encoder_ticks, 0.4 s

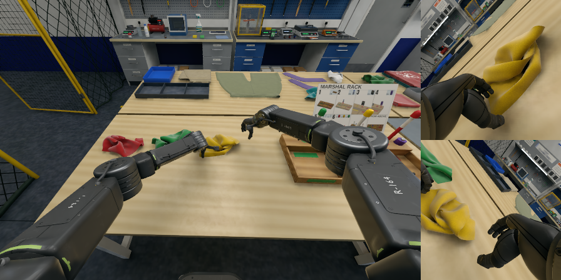R joints 82 25 -105 50 -90 34 -170, 709 -184 103, 0 0 -100, 95 32 0, 45, tips 13 11 105, 18 68 106, 4 69 105, -11 70 103, -24 70 92. L joints 62 10 -83 55 33 -53 60, 657 36 22, 0 0 -100, -100 2 0, 46, tips 13 -10 105, 18 -69 105, 4 -69 105, -11 -69 102, -23 -71 92. Torso joints 762. Base. Head 0 45. Camera 137 -1 635, 70 0 -71, 0 -100 0
2981,2338,851,2622,1022,2439,115,45,13,11,105,18,68,106,4,69,105,-11,70,103,-24,70,92,2755,2161,1106,2673,2428,1449,2729,46,13,-10,105,18,-69,105,4,-69,105,-11,-69,102,-23,-71,92,762,0,0,2048,2048,2560

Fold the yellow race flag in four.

2981,2338,851,2622,1022,2439,115,46,13,10,105,18,68,106,4,69,105,-11,70,103,-24,70,92,2745,2155,1104,2659,2419,1462,2732,46,13,-10,105,18,-69,105,3,-68,105,-11,-69,102,-23,-71,91,762,0,0,2048,2048,2560
